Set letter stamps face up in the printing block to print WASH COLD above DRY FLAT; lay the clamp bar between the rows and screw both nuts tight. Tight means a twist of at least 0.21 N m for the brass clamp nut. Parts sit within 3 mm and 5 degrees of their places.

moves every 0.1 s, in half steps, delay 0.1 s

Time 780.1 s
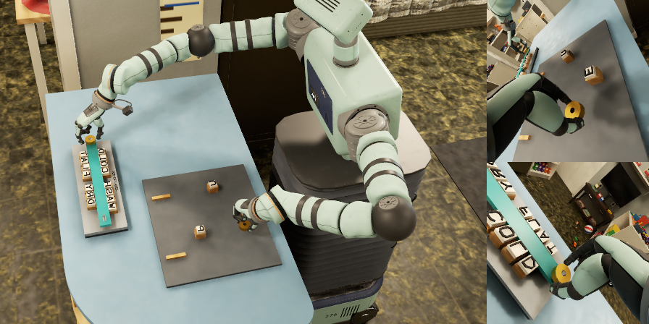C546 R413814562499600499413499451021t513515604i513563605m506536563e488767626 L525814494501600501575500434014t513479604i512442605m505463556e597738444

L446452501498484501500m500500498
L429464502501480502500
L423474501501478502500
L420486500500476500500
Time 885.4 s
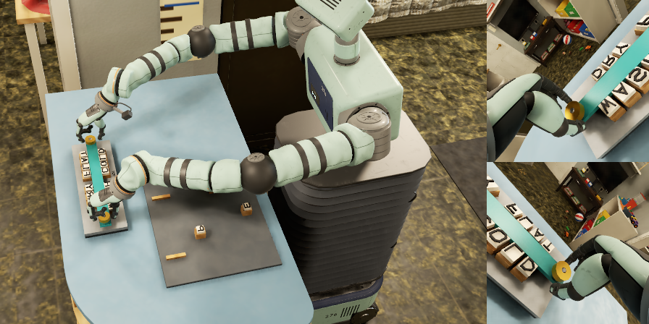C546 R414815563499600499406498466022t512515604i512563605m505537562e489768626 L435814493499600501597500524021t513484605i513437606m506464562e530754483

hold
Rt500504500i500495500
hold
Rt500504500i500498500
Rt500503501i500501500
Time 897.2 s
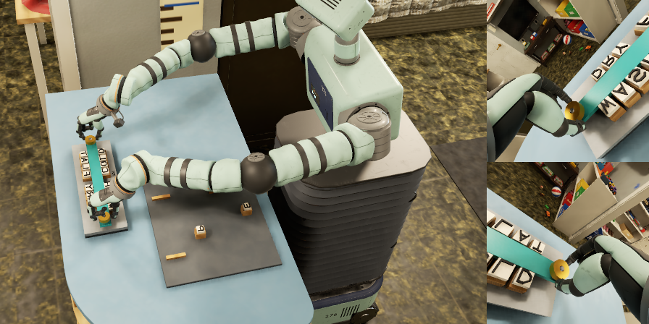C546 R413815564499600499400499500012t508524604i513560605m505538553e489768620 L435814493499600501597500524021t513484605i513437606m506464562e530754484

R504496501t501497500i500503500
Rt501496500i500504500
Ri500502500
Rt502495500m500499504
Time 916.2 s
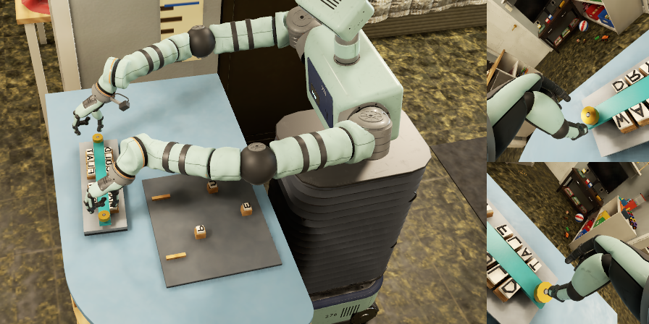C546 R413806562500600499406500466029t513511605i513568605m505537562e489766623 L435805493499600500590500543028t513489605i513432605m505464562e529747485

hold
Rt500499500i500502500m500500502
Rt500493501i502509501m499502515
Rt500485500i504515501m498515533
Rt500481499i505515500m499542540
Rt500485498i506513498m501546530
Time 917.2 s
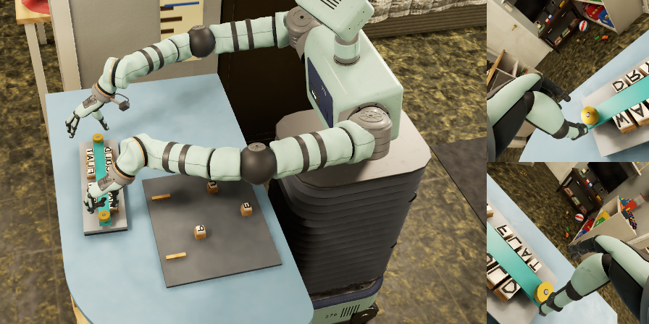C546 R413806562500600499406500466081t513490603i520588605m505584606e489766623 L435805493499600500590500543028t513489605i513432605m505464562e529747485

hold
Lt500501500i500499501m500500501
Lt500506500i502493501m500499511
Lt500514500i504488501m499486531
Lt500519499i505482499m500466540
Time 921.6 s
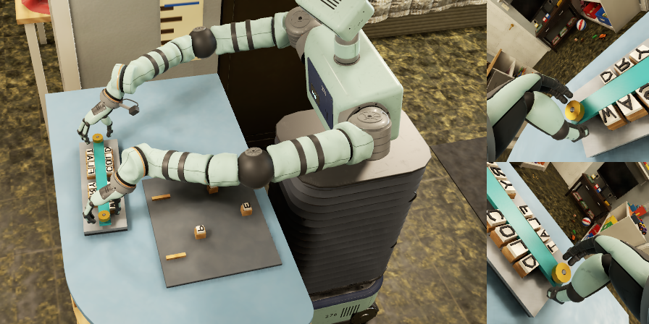C546 R418814565501600500409501458047t513510604i520570606m506569606e490772631 L435814494500600501591500542048t513491604i520430605m505431606e528753487

Rt500504500i500495500m500494500 Lt500496500i500505500m500506500
Rt500504500i500495500m500494500 Lt500496500i500505500m500506500
Rt500504500i500494500m500494500 Lt500496500i500505500m500506500
Rt500504500i500494500m500494500 Lt500496500i500505500m500506500
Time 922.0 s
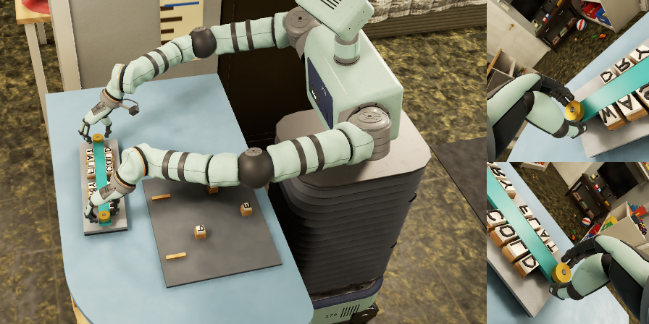C546 R418814565501600500409501458035t513515604i520563606m506562606e490772631 L435814494500600501591500542036t513486604i520437605m505438606e528753487

Rt500504500i500494500m500494500 Lt500496500i500505500m500506500
Ri500494499m500499499 Lt500496500i500505500m500501500
Rt500504500i500499499 Lt500496500i500500499m500500499
Rt499500500i500498500m500497499 L507496502t500496500i500499500
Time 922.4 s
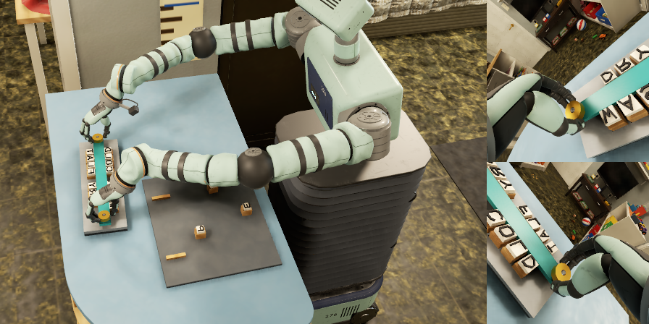C546 R418814565501600500409501458026t513519604i520558606m506558606e490772630 L435814494500600501591500542027t513481605i520441606m505442606e528753487

Rt501510498i499493499m499492498 Lt500495499i500505499m500505498
R504496501t502518495i498488497m499487496 Lt501486496i499511498m500511497
Rt502523492i498485495m499485494 Lt502479493i498516496m499515495
Rt502524491 Lt502482494i498512497m499512496
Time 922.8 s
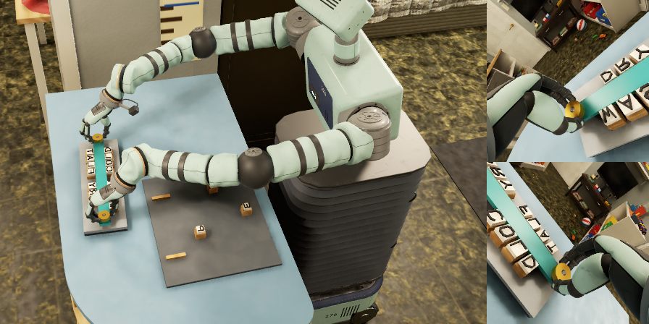C546 R418814565501600500409501458024t513521604i520557606m505557605e490772630 L435814494500600500591500542024t513479604i520442605m506442605e528753487

Lt502480493i498513496m499512495
Lt503477492i498514496m500513495
Lt503476492
Lt503476491i498515495
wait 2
R502494499501498502500 L507496502500498500500
R500494500
R499494498498498501500 L504496501500498500500
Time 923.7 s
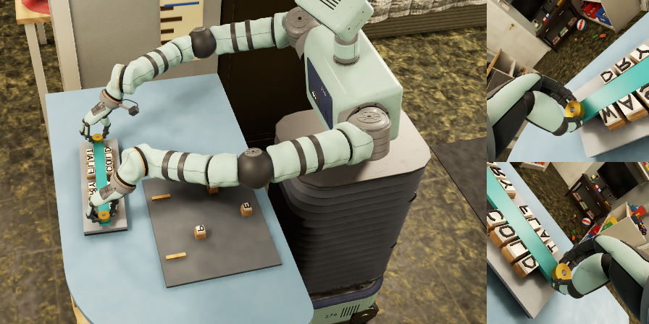C546 R418814565501600500410501457022t513521604i520556605m505556605e490772630 L435814494500600500590500543022t513478604i521442605m505443605e528753486

R497496497498496501500 L504496501500496500500
R494496495500496500500 L506496500
R492494496500498500500t502526491i498490497m500490496 L506496498500498500500
R492494496500498500500 L504496499500496500500
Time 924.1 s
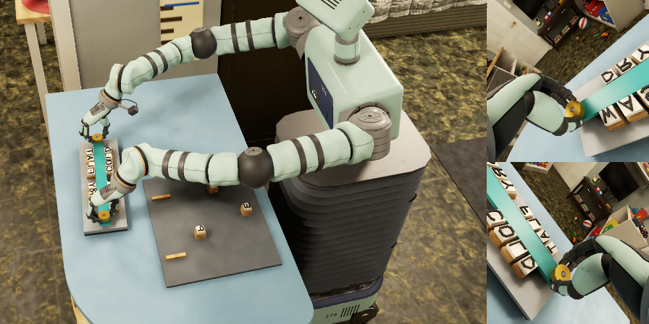C546 R417815564501600500411501455022t513518604i520554604m505554604e490772629 L436814494500600500590500545022t513478604i521442605m505443605e528753487

R494494494500496500500 L504496499500496500500
R494494494499496503500 L504496499500496500500t503480494i498513497m500511496
R493494492499496503500 L503496497500496500500t503478492i497514496m500512495
R493494492 Lt503476492i497515496m499513495
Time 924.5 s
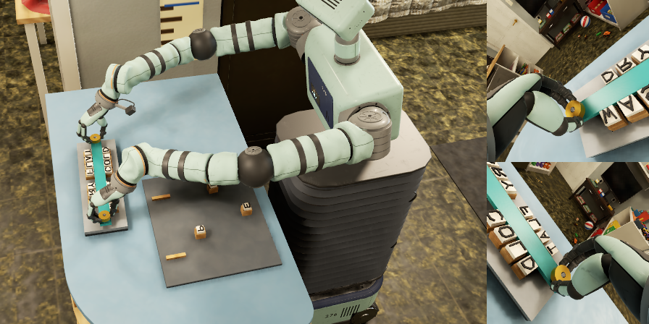C546 R415815564501600500412501453023t513518604i519553605m505554604e490771627 L436814494500600500588500547022t513478604i521443605m505444605e528753487

R496494493500498500500t501529490m500492497 L503496497500498500500t502483495i498511497m499509497
R498494492t501528491 L504496499500496500500t503482495
R498494494498498501500 Lt503479493i498513496m500510496
Lt503476491i498514495m500511495
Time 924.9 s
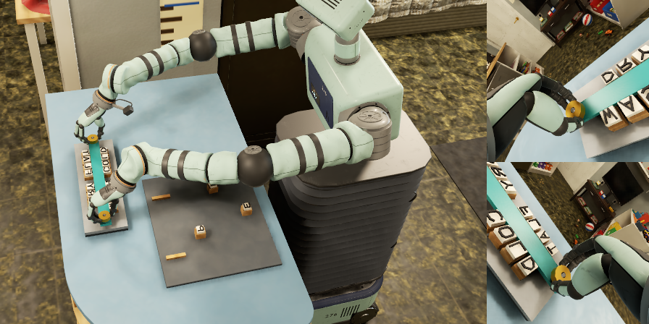C546 R414815563501600500413501452023t513518604i519553605m505554605e489770624 L436814494500600500587500549023t513479604i521443606m505444605e527753488

Lt504475491m500512495
hold
Lt503479493i497512496m500510496
Lt503483495i497510497m500508497
L504496499
Lt503480494i498512497m500509497
L505496496t503477492i498513496m500510496
Lt504475491i498515496m500511496
Rt501529490 Li498515495
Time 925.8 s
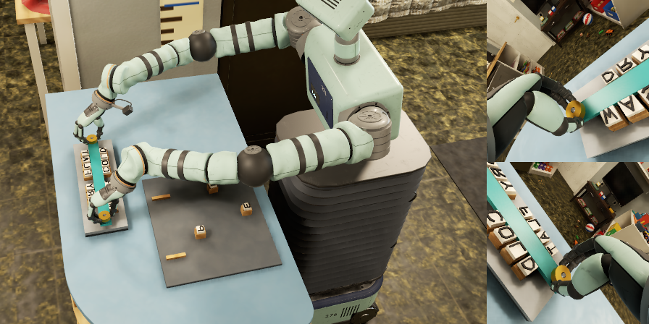C546 R413814563501600500413501451023t513518604i519553605m505554605e489770624 L436814494500600500587500549022t513479604i520443605m505445605e527753488

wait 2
R503494495500502500500 L503496495500502500500
R500494494500506500500 L502496493500504500500
R499496492 L504496492500504500500
R499496492 L502496493
R499496492 L501496491
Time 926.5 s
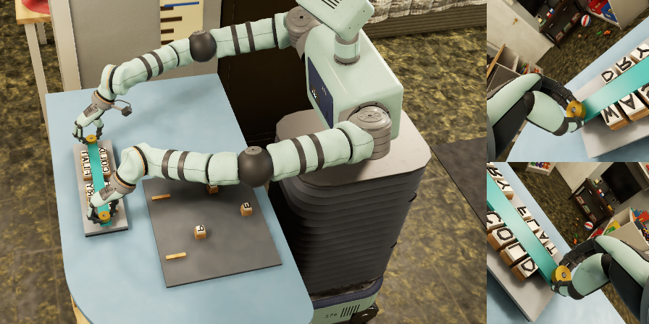C546 R413815562501600500412501453023t512518604i519553605m505554605e490770622 L436814493500600500589500547022t514479604i521443605m505446605e528753487

R499496492
hold
Lt501474490m500509496
hold
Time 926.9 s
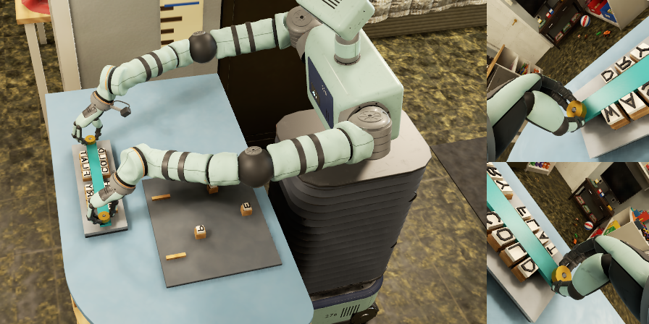C546 R412815562501600500412501453022t512518604i519553604m505554605e490769621 L435814493500600500589500546022t515479604i520443605m505446605e528753488

R506496498t502528490i499492498 L501496497
R506496500 L502496499
R506496500 L504496501
R506496500
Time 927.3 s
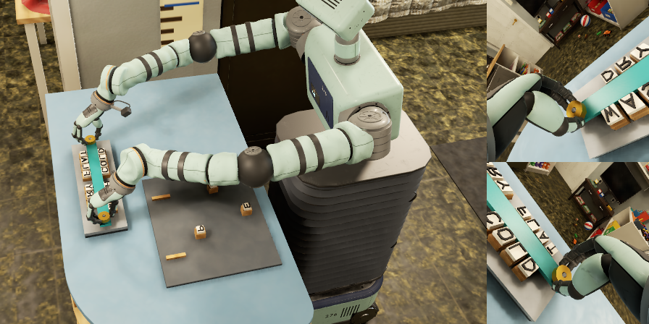C546 R413814562501600500412501453022t512520604i519554605m505555605e490770622 L435814493500600500588500547022t514480604i520444605m505446605e528753488

Lt501477492i498512496m500507497
Lt500480494i498511497m500505498
Lt500478493i498512497m500507498
Rt502521494i499492498m500492498 Lt500482495i498510497m500506498
Rt501507498i500497499m500497499 Lt500494499i499504499m500502499
Rt500499500i500501500m500501500 Lt500501500i500499500m500500499
Rt500499500i500501500 Lt500501500m500499500
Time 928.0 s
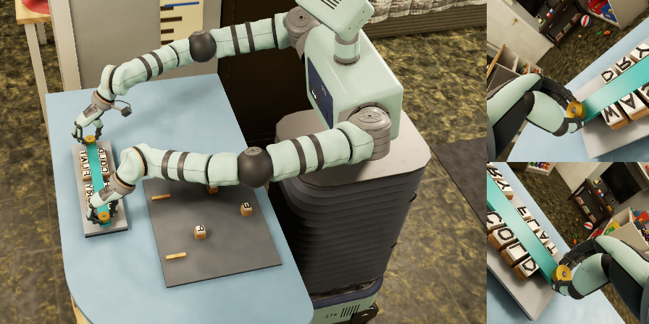C546 R413814562501600500412500453024t512519604i520555605m505556606e490770623 L435814493500600500588500547024t514480604i520443605m505445605e528753487

Rt500498500i500502500m500502500 Lt500501500i500498500m500498500
Rt500498500i500502500m500502500 Lt500502500i500498500m500497500
Rt500495500i500506500m500505500 Lt500505500i500494500m500493500
Rt501492500i500511500m500510500 Lt500509499i500490500m500489500
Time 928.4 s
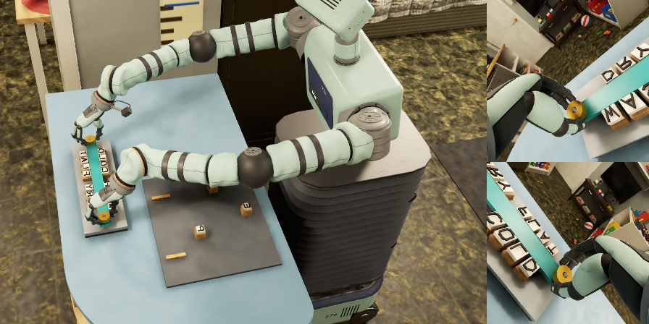C546 R413815562501600500412501453029t511517604i520557605m505559606e490770622 L435814493500600500588500547028t514483605i520441605m505443605e528753487

Rt501494500m500508500 Lt499506500i500493500
hold
hold
hold
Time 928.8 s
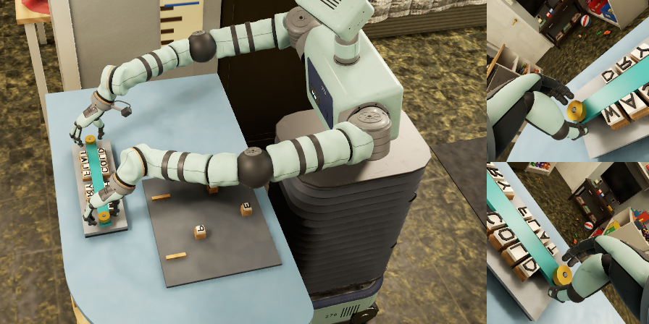C546 R413815562501600500412501453044t512510604i520568605m505568606e490770622 L435814493500600500588500547044t513490604i520433605m505433605e528753487

Rt500500501
R503496503499496503500 L503496503501498502500
R504496505499492503500
R502498506500490500500 L504496505502498499500
R504498505500490500500 L504496505
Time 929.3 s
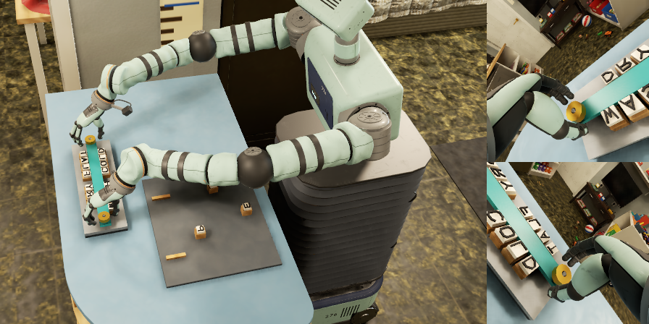C546 R413815562500600499414500450045t512510605i520568605m505568606e490770624 L435814493499600501588500548044t513490605i520433605m505433605e528753487

hold
hold
hold
Rt500505500i500495500m500494500
hold
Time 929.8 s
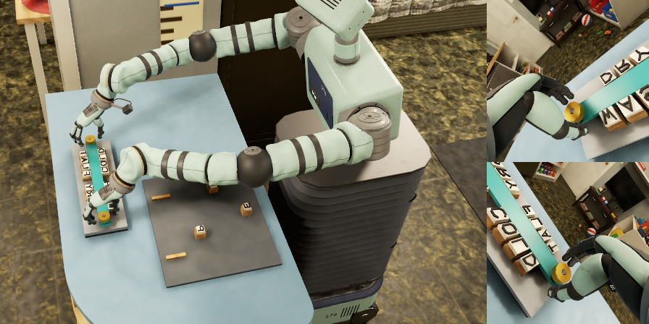C546 R413815563500600499415500447044t512511605i520568605m505568606e490771624 L435814493500600501588500548044t513490605i520433605m505433605e527753488

R503496501i500495500
Rt500505500i500495500m500494500
Rt500505500i500495500m500494500
Rt500505500i500495500m500494500
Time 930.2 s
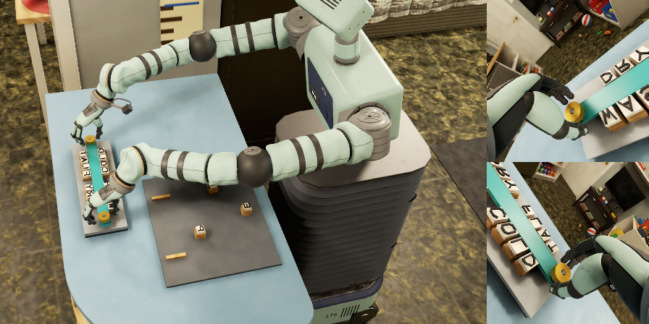C546 R413815563500600499415500447032t512516605i520561605m505560606e490770624 L435814493500600501588500548044t513490605i520433605m505433605e527753488

Rt500506500i500495500m500494500
Rt500502500i500495500m500499500
Rt500503499i500499500m500498499
Rt501507498i500497499m500496498
Rt501512497i499496499m500494498
Rt501515496i499494498m500493497
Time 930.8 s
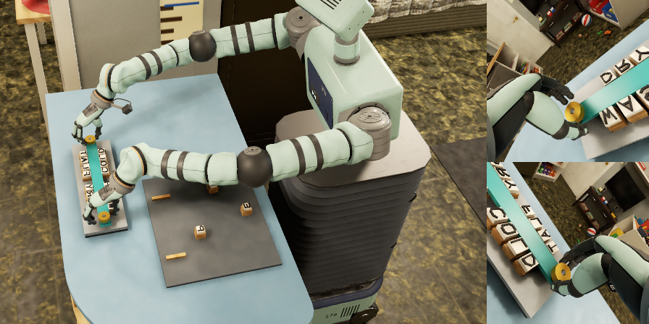C546 R413815563500600499415500447024t513520605i520557605m506556606e490770624 L435814493500600501588500548044t513490605i520433605m505433605e527753488

hold
Lt500493500i500505500m500505500
Ri499494499
Li500505500
Lt500495500i499506500m500505500
Lt500496500i500506500m500504500
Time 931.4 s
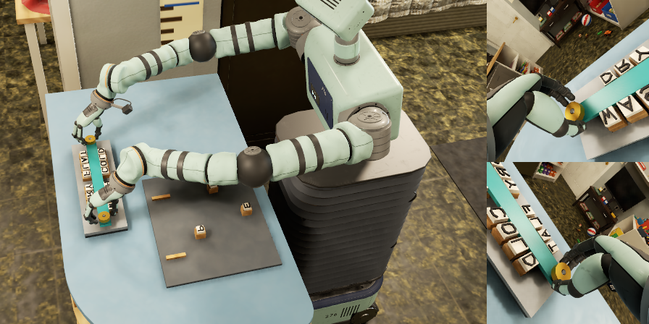C546 R413815563500600499415500447023t512520604i520557605m506556605e490770624 L435814493500600501588500548034t513484605i520437606m505437605e527753488

Lt500496500i500506500m500505500
Lt500496500i500506500m500505500
Lt500501500i500501500
Lt500499499i499502499m501500500
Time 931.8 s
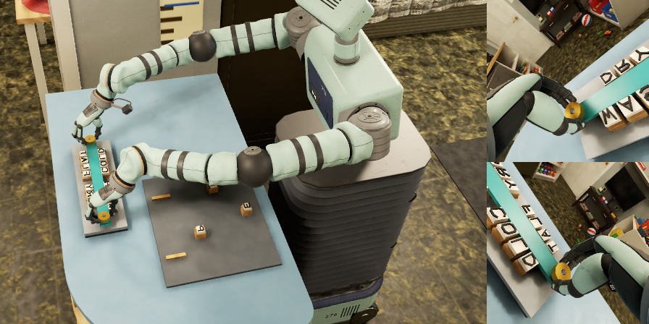C546 R413815563500600499415500447023t512520604i520557606m506556605e490770624 L435814493500600501588500548026t513481605i520443606m505442605e527753488

Lt501485496i499508498m500505498
Lt502472491i498514496m500511496
Lt503465485i498518493m499516493
Lt503467486i497518493
Lt503466485i497519493m499516493
L504496501500506500500
L504496501498510501500
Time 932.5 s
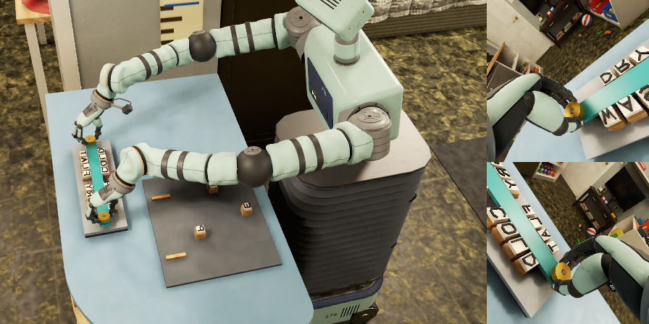C546 R413815563500600499415500447023t512520604i520557606m506556605e490770624 L435814494500600501588500548022t513479604i520445605m505444605e527753488

L504496501501510502500
L504496501501508502500
L504496501500508500500
L504496501500510500500
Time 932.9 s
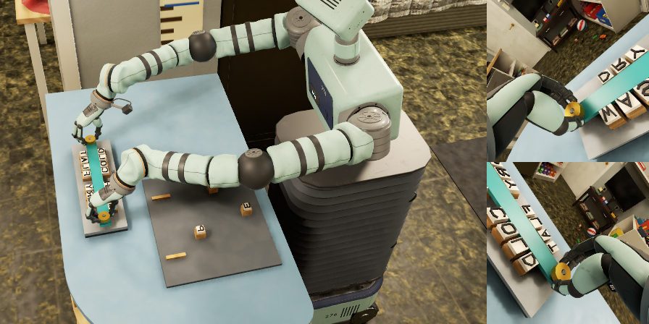C546 R413815563500600499415500447023t512520604i520557606m506556605e490770624 L435814494499600501591500542022t514479604i521445605m505444605e528753486

L504496501500510500500
L504496501500510500500
L504496501500510500500
L504496501500508500500
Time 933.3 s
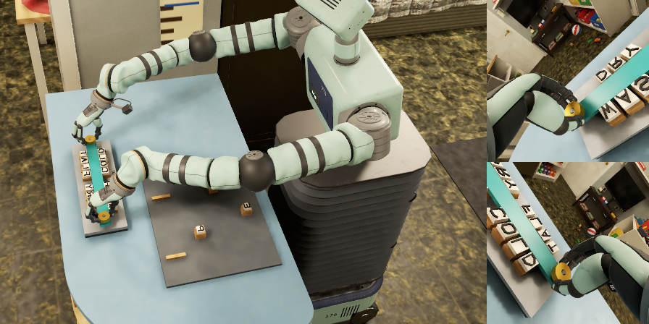C546 R413815563500600499415500447023t512520604i520557606m506556605e490770624 L435814493500600501593500536021t516478604i521445605m505444605e529754485

L504496501500506500500
Lt499467485
L504496501501504502500
hold
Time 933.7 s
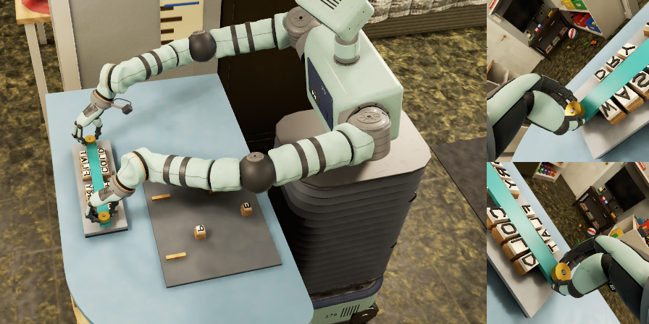C546 R413815563500600499415500447023t512520604i520557606m506556605e490770624 L435814493500600501595500532021t517478604i521445605m505445605e529754485

L504496501500504500500t497467485e496500508
L504496501500506500500
hold
L504496501500504500500
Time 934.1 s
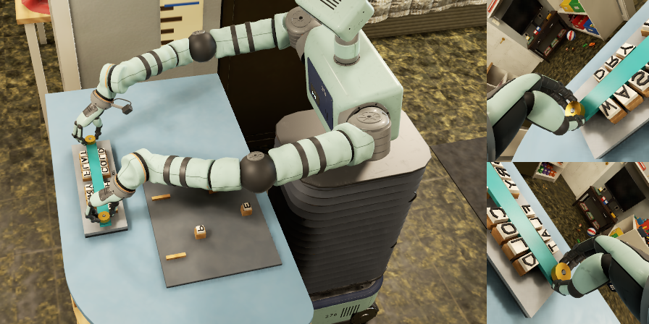C546 R413815563500600499415500447023t512520604i520557606m506556605e489771624 L435814493499600501596500529021t516479604i521444605m505445605e529753484

hold
L503496501500504500500
L503496501500504500500
Rt502513497i499493498m499493498 L504496501500504500500
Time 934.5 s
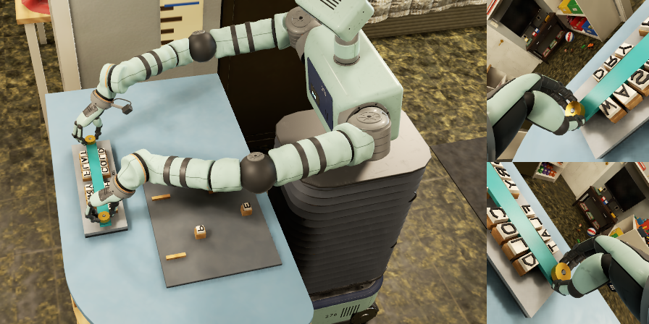C546 R413815563500600499415500447023t512520604i520557606m506556605e489771624 L435814493500600501596500527021t516479604i521445605m505445605e529754484

L504496501500504500500t496467485
L504496501500506500500
hold
L504496501500504500500
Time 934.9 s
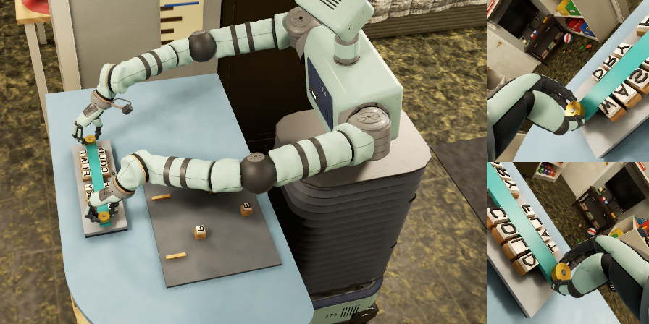C546 R413815563500600499415500447023t512520604i520557605m505556605e490771624 L435814493500600501597500525021t516479604i521444605m504445605e529754484

L503496501500504500500
L504496501500506500500t495467485
L505496503
L505496503501504502500
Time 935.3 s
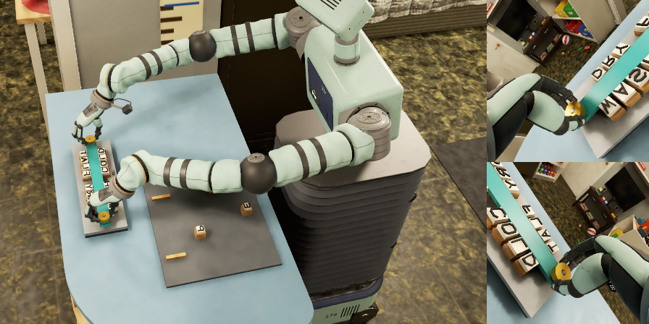C546 R413815563500600499415500447023t512520604i520557605m505556605e489771624 L435814493500600501597500523021t516479604i521445605m504445605e530754484

L504496501500500500500
Lt494467485
hold
hold
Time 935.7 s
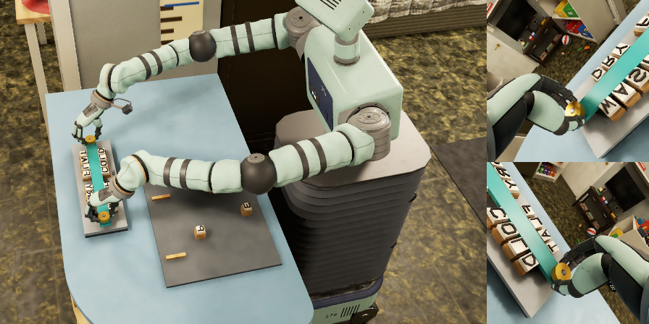C546 R413815563500600499415500447023t512520604i520557605m505556605e490771624 L435814493500600501597500523021t516479604i521445605m504445605e529754484

R504496501
Lt495476492i497513496m500510496
Lt498493498i499504499m500503499
Lt500501500i500499500m500499500
Lt500501500i501499500m500498500
Lt499501500i500498500m500498500
Lt499502500i500498500m500497500
Lt499505500i500494500m500493500
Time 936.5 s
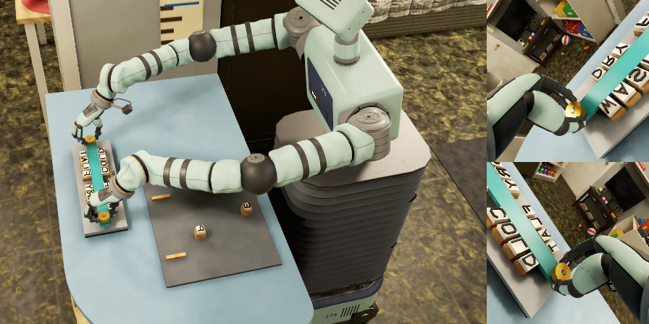C546 R413815563500600499415500447023t512520604i520557605m505556605e490771624 L435814493500600501597500523026t516481605i521442606m504443605e530754484

Lt497510499i500490499m501489500
Lt497507500i499492500m501492501
Lm501495500
hold
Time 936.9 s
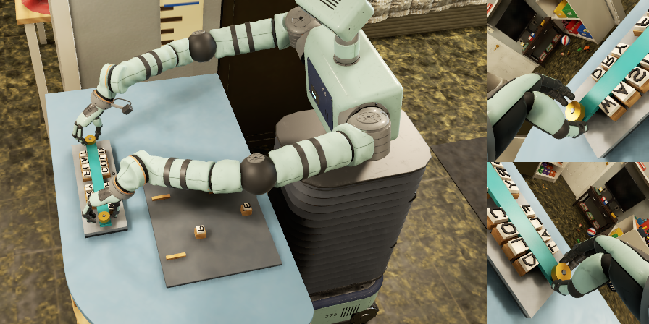C546 R413815563500600499415500447023t512520604i520557605m505556605e490771624 L435814493500600501597500523042t514489604i521434605m504434605e530754483

Lt499499500
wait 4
L505496503
L506496505
hold
hold
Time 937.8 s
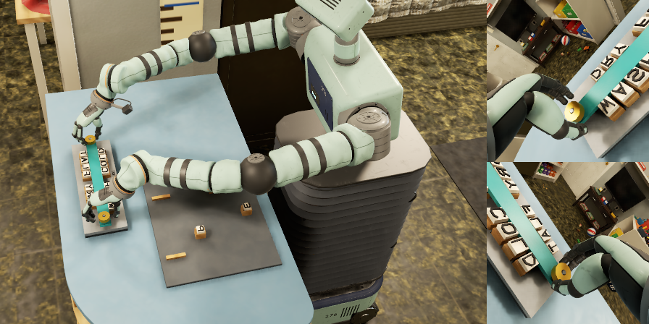C546 R413815563500600499415500447023t512520604i520557605m505556605e490771624 L435814494500600501597500522044t513489604i520432606m505432605e530754483

hold
L503496501500494500500
L503496501499486503500
L504496501499478503500
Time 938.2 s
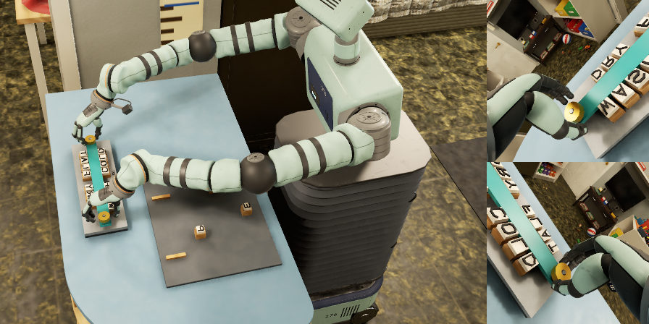C546 R413815563500600499415500447023t512520604i520557605m505556605e490771624 L435814494500600501597500526044t513489604i520432606m505432605e529754484

L506496500500474500500
L504496501500478500500
L504496501498484501500
hold
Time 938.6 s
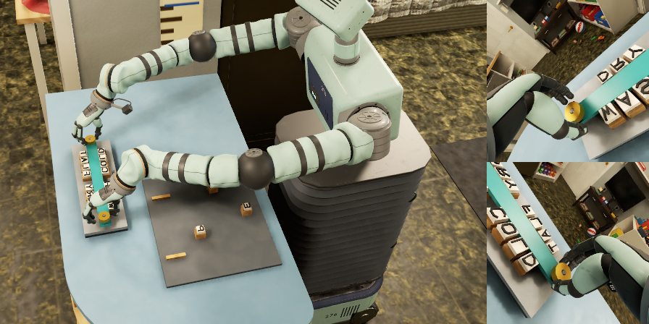C546 R413815563500600499415500447023t512520604i520557605m505556605e490771624 L435814494499600501591500542044t513489604i520432606m505432605e528753486

L504496501500498500500
Rt501513497i499493498m501494498
Lt500495500i500505499m500505500
hold
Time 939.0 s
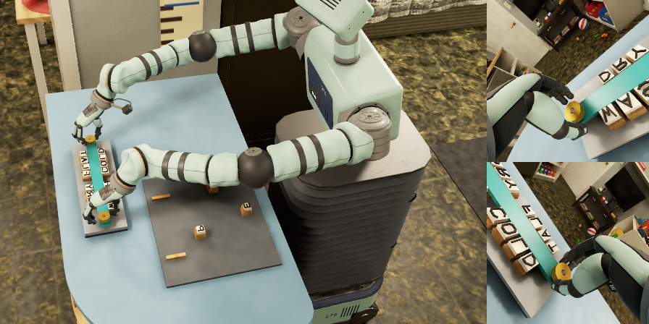C546 R413815563500600499415500447023t512520604i520557605m505556605e490771624 L435814493499600501590500544044t513489604i520432606m505432605e528753487

Lt500495500i500505500
Lt500496500i500504500m500504500
Lt500496500i500504500m500504500
Lt500496500i500505500m500504500
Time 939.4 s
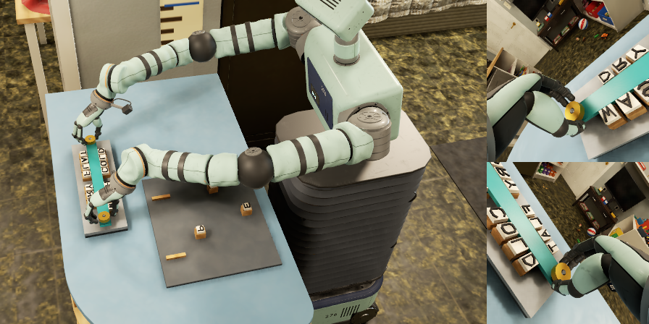C546 R413815563500600499415500447023t512520605i520557605m506556605e489771624 L435814493499600500590500544032t513483604i520439605m505438605e528753487

Lt500496500i500504500m500504500
Lt500496500i500504500m500504500
Lt500501500i499500500m500504500
Lt500498500i500501500m501500500
Lt500493498i499503499m500502499
Lt501488497i500506498m500504498
Li499505499
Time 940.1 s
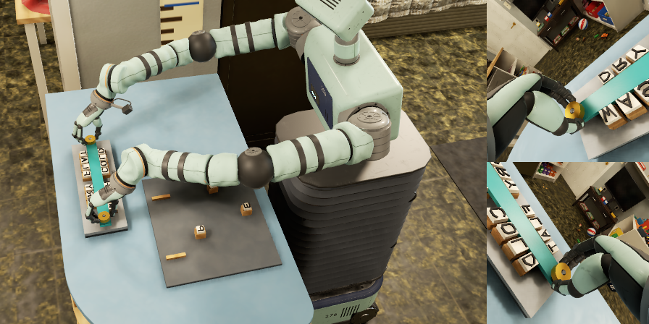C546 R413815563500600499415500447023t512520605i520557605m506556605e490771624 L435814493499600500590500544024t513479604i520443605m505442605e528753487

Li500506499m500505499
hold
Li499506499
Lt501489498
Rt502522493i499489496m499490496 Lm500505498
Rt504533487i498483494m499484493
Rt504536484i497481493m499482492 Lt501488497
Rt505536484i497481493
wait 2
R504496501500504500500
R504496501500508500500
